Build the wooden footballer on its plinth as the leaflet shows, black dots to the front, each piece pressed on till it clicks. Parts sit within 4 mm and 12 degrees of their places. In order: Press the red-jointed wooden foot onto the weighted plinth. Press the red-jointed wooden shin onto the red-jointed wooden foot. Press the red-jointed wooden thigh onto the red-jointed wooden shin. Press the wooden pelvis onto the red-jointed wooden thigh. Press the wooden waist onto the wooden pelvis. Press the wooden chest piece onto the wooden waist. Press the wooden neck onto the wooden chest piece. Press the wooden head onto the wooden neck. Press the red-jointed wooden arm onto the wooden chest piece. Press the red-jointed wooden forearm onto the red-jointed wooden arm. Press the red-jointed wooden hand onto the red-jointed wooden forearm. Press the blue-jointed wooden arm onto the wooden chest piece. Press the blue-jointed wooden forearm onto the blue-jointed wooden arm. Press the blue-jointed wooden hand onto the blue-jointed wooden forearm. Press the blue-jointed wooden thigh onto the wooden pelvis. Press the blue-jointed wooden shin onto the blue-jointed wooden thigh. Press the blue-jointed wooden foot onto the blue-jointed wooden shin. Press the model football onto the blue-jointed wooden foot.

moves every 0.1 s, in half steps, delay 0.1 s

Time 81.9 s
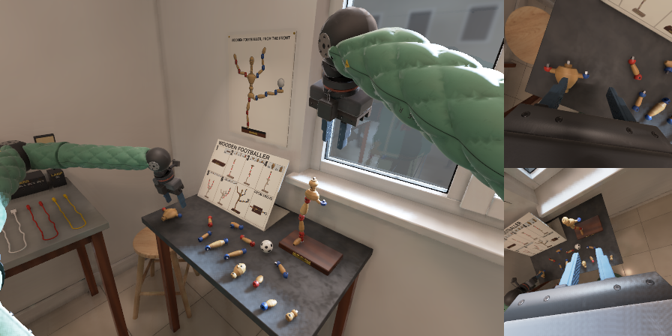C522 R546536385516592537562520424029e571538251 L426636475516597516587494451073e291580457

L458528511487496510500
L477518504
L491508501498500504500
hold
L501498497500500500500
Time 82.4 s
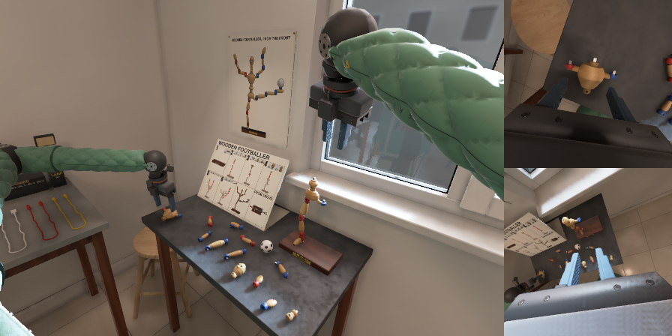C522 R546536385516592537562520424029e571538251 L415643478507600506588497453073e286582455

hold
hold
hold
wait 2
L502496496
L504496495
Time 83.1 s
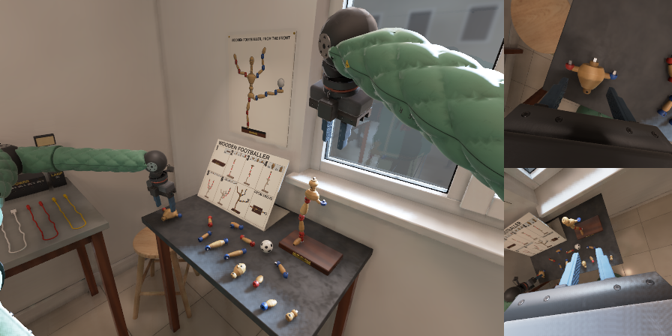C522 R546536385516592537562520424029e571538251 L416643478507600506588497453073e286582455

hold
hold
L502510499498500501500
L504528500
L507540500498500501500
